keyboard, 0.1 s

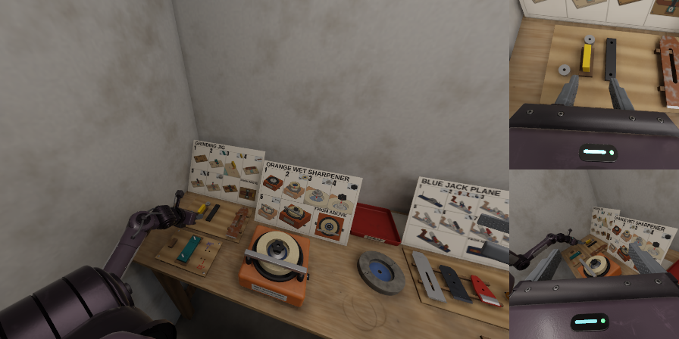R 378 255 176, -66 19 72, 74 24 62, 110. L -273 656 558, 22 72 66, 95 0 -31, 49. Base. Camera 722, 0 58 81, 100 0 0

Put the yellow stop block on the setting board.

L> a1 w14
